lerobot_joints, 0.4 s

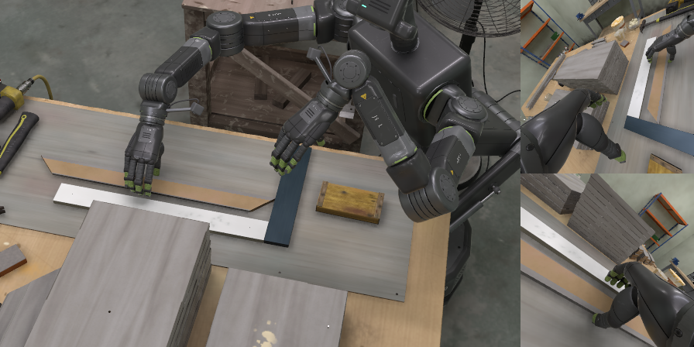R joints 105 26 -77 58 96 -49 -18, 762 -97 830, 18 18 -97, 68 68 25, 68, tips 15 4 125, 21 87 126, 4 87 126, -13 88 121, -28 90 109. L joints 122 34 -52 100 74 -116 55, 532 166 1046, 0 0 -100, -100 0 0, 96, tips 15 12 123, 21 -106 124, 4 -106 125, -13 -107 122, -28 -104 102. Torso joints 102. Camera 1246 1077 2299, -37 -54 -75, -84 54 2
{"right_j1.pos": 105.2, "right_j2.pos": 26.4, "right_j3.pos": -76.9, "right_j4.pos": 58.4, "right_j5.pos": 96.2, "right_j6.pos": -49.2, "right_j7.pos": -18.2, "right_grip.pos": 71, "right_thumb_x.pos": 15.0, "right_thumb_y.pos": 4.0, "right_thumb_z.pos": 124.5, "right_index_x.pos": 21.5, "right_index_y.pos": 86.9, "right_index_z.pos": 125.5, "right_middle_x.pos": 4.2, "right_middle_y.pos": 87.4, "right_middle_z.pos": 125.5, "right_ring_x.pos": -12.7, "right_ring_y.pos": 87.8, "right_ring_z.pos": 121.2, "right_little_x.pos": -27.8, "right_little_y.pos": 89.9, "right_little_z.pos": 109.0, "left_j1.pos": 121.7, "left_j2.pos": 34.4, "left_j3.pos": -52.3, "left_j4.pos": 99.9, "left_j5.pos": 73.8, "left_j6.pos": -116.0, "left_j7.pos": 55.4, "left_grip.pos": 100, "left_thumb_x.pos": 15.0, "left_thumb_y.pos": 12.0, "left_thumb_z.pos": 123.1, "left_index_x.pos": 21.1, "left_index_y.pos": -105.7, "left_index_z.pos": 124.2, "left_middle_x.pos": 4.0, "left_middle_y.pos": -106.2, "left_middle_z.pos": 125.3, "left_ring_x.pos": -12.6, "left_ring_y.pos": -106.9, "left_ring_z.pos": 121.5, "left_little_x.pos": -28.1, "left_little_y.pos": -104.4, "left_little_z.pos": 102.2, "t1.pos": 101.7}

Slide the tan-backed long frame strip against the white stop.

{"right_j1.pos": 105.0, "right_j2.pos": 24.2, "right_j3.pos": -76.3, "right_j4.pos": 55.2, "right_j5.pos": 96.5, "right_j6.pos": -48.9, "right_j7.pos": -19.8, "right_grip.pos": 68, "right_thumb_x.pos": 15.1, "right_thumb_y.pos": 7.1, "right_thumb_z.pos": 124.4, "right_index_x.pos": 21.4, "right_index_y.pos": 87.1, "right_index_z.pos": 125.5, "right_middle_x.pos": 4.3, "right_middle_y.pos": 87.3, "right_middle_z.pos": 125.5, "right_ring_x.pos": -12.7, "right_ring_y.pos": 87.9, "right_ring_z.pos": 121.1, "right_little_x.pos": -27.7, "right_little_y.pos": 90.3, "right_little_z.pos": 109.1, "left_j1.pos": 121.7, "left_j2.pos": 34.4, "left_j3.pos": -52.3, "left_j4.pos": 99.8, "left_j5.pos": 73.8, "left_j6.pos": -116.0, "left_j7.pos": 55.4, "left_grip.pos": 100, "left_thumb_x.pos": 15.0, "left_thumb_y.pos": 12.0, "left_thumb_z.pos": 123.1, "left_index_x.pos": 21.1, "left_index_y.pos": -105.7, "left_index_z.pos": 124.2, "left_middle_x.pos": 4.0, "left_middle_y.pos": -106.2, "left_middle_z.pos": 125.3, "left_ring_x.pos": -12.6, "left_ring_y.pos": -106.9, "left_ring_z.pos": 121.5, "left_little_x.pos": -28.2, "left_little_y.pos": -104.4, "left_little_z.pos": 102.2, "t1.pos": 101.5}
